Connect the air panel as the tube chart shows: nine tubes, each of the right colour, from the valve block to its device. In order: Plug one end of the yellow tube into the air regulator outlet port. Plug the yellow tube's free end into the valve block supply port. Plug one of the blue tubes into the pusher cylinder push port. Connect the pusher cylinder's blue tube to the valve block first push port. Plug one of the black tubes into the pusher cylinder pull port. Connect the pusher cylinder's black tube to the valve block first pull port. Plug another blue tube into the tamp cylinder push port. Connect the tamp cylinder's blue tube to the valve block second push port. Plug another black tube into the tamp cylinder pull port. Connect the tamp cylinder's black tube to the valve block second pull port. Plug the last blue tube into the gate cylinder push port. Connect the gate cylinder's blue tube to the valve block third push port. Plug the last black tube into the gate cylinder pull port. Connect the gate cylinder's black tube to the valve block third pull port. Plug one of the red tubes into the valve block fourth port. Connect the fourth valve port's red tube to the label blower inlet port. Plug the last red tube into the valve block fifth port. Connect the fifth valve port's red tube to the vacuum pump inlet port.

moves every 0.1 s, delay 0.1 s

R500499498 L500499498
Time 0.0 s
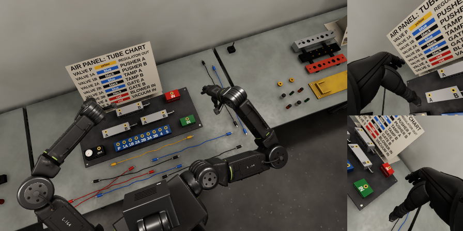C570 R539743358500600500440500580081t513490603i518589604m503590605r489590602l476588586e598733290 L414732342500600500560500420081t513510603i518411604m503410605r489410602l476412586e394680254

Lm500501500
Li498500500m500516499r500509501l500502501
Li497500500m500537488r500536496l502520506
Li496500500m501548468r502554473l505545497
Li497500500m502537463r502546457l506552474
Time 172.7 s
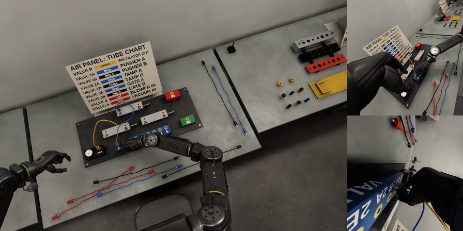C570 R430793321434553554436498423003t511529605i514552607m506538553r492536547l482535543e537744288 L397713280541591489474500403014t512479605i513442605m505463562r492466555l482467550e353696194

Rt500498500i500502500
Rt501495500i500505500m500500501r500499501l500500501
Rt501494500i499504499m500499505l501498502
Ri499502499r500498505l500499504
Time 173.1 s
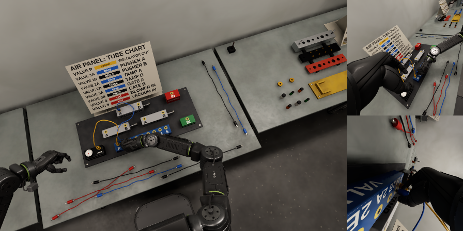C570 R431793321434553554436498423010t511525605i514557606m506537554r492535548l482534544e538744288 L397713280541591489474500403014t512479605i513442605m505463562r492466555l482467550e353696194

Rt501497500m499500505r500499504l500499503
Rt501499500m499500505
Rm500500502r500500502l500500501
R501498499499500500500m500500502l500500501
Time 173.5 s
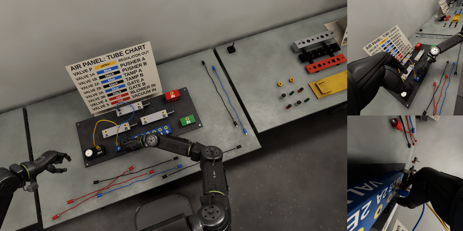C570 R430793321434553554436498423012t512522605i513557606m505537560r492534552l482533547e538744288 L397713280541591489474500403014t512479605i513442605m505463562r492466555l482467550e353696194

R500492499497500497500m500500502r500500502e498487511
R500486499494500494500l500500501e497476520
R499481499493499491500r500500502l501500501
R500482498492499490500r500500502l501500503
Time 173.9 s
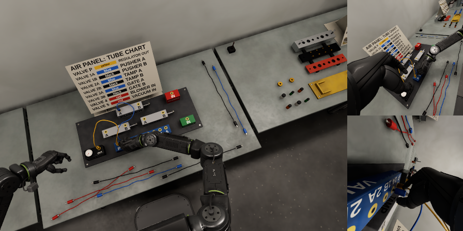C570 R430790321437559551436497424012t512522605i513557606m505536562r492534554l482533548e537738293 L397713280541591489474500403014t512479605i513442605m505463562r492466555l482467550e353696194

R500487499l500500501
R501492499496500496500l500500501
Rl500500501
hold
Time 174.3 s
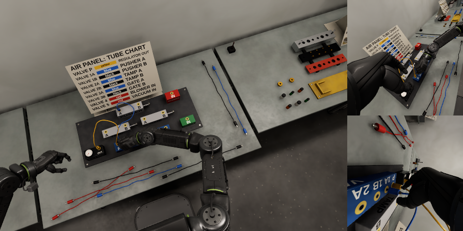C570 R430787320441566547436497423013t512522605i513557606m505536562r492534555l482533549e536732297 L397713280541591489474500403014t512479605i513442605m505463562r492466555l482467550e353696194

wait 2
R501500500t500503499i500497499
Rt501510498i501490498m500500499r500500499l500500499
Rt500505500i500495500m500500501r500500501l500499500
hold
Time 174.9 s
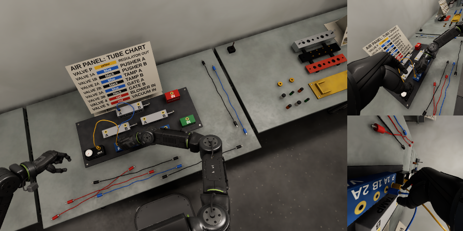C570 R430787320441566547436497423005t513527604i514552605m505536562r492534555l482533550e536733297 L397713280541591489474500403014t512479605i513442605m505463562r492466555l482467550e353696194

Rt500501501i500498501m500500501r500500501
Rt500503500i500496500
Rt500504500i500495500
Rt500505500i500495500l500501500
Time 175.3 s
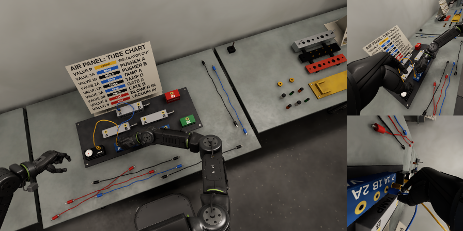C570 R430787320441566547436497423000t513530604i513548605m505536563r492534556l482532550e536733297 L397713280541591489474500403014t512479605i513442605m505463562r492466555l482467550e353696194

Rt500504500i501495500
Rt500504500i501494499
Rt500505500i501494499
Rt500506500i501494499
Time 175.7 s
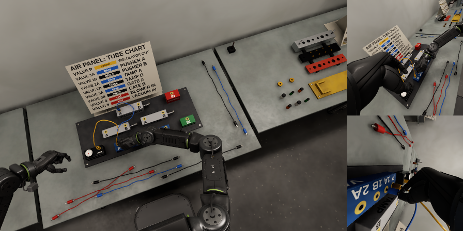C570 R430787320441566547436497423000t513532605i514546606m505536563r492534556l482533550e536733297 L397713280541591489474500403014t512479605i513442605m505463562r492466555l482467550e353696194

Rt500507499i501493498
Rt500509498
Rt502517493i503483493m500500498r500500498l501500498
Rt503526488i505474487m500500497
Rt503529486i506471485r500500497
R501500500m500500497l500500498
R501502500m500500497r500500498
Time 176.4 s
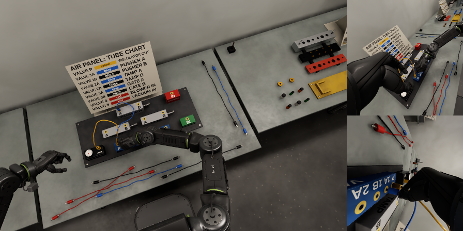C570 R430787320441566547436497423000t513534605i514545606m505536560r492534554l482533549e536733297 L397713280541591489474500403014t512479605i513442605m505463562r492466555l482467550e353696194

R502504500r500500498l500500498
R502506500m500500497r500500498l501500498
R502507501r500500498
R502508501m500500497r500500498l500500498
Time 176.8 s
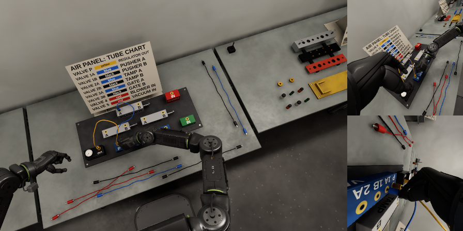C570 R430787321441565547436497423000t513534605i514545606m505537557r492534551l483533546e536734296 L397713280541591489474500403014t512479605i513442605m505463562r492466555l482467550e353696194

R502508501r500500498
R502509501m500500498r500500498l500500498
R502509501m500501498l500501499
R502509501r499501498l500501499
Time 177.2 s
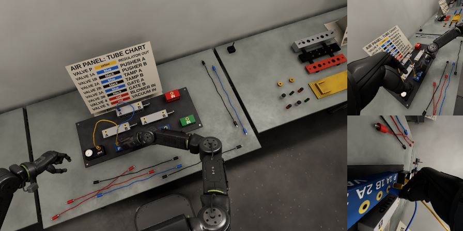C570 R430788321440565547436497423000t513536605i514543605m505537554r492534549l482533544e536734296 L397713279541591489474500403014t512479605i513442605m505463562r492466555l482467550e353696194

R502510500500500499500
Rl500501499
Rr500501499
hold
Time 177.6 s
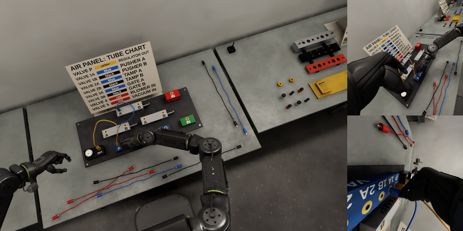C570 R431789321440565547436497423000t512536605i514543605m505538553r491535547l482535543e536735295 L397713279541591489474500403014t512479605i513442605m505463562r492466555l482467550e353697194

Rr500501500
Rr500501500
hold
R501504500
R500499499
R500497499t503524488i505477488m500500501
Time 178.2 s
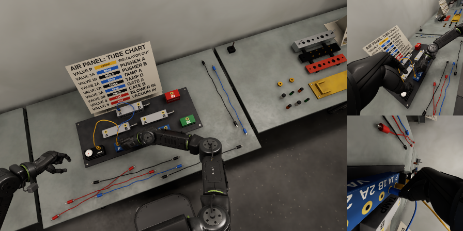C570 R431789321441565547436497423000t512536605i514543605m505538553r492536547l482535543e536735295 L397713279541591489474500403014t512479605i513442605m505463562r492466555l482467550e353697194

Rt501512494i502488494m500499504r500500501l501499503
Rt500498498i500502499m500499507r500498506l501498506
Rt500493500i499507500m500501506r500498505l500499505
Rt500493500i499507500m500500505r500499503l500499503
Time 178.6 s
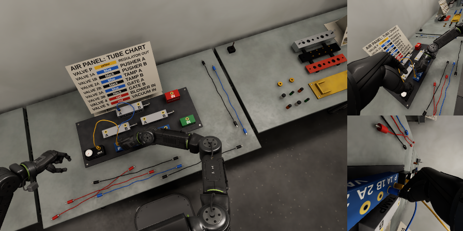C570 R430788321441566547436497423000t513535604i514544605m505537556r492535549l482534545e536734296 L397714280541591489474500403014t512479605i513442605m505463562r492466555l482467550e353697194

Rt500494500i499506500m500500502r500500502l500500501
Rt500497500i500502500m500500502l500499502
Rt500499500m500500501l500500501
R505493495t500495500i499505500m500500501r500500502l500500501
